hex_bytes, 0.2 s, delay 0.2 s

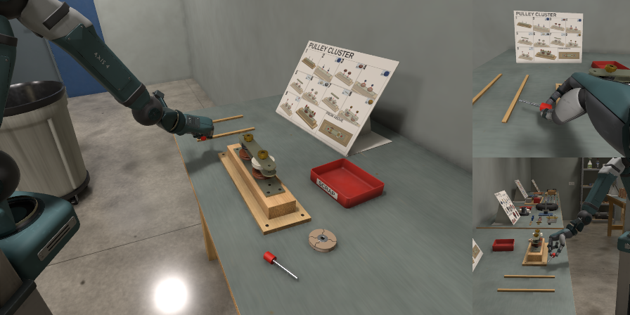R -133 432 867, -2 78 62, 100 0 3, 4, tips 16 33 124, 16 60 125, 7 45 63. Base. Camera 505, -3 51 86, 100 7 0

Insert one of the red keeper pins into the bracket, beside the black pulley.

84B80D79183677B7B3FFF800800800800800800800800800800800800
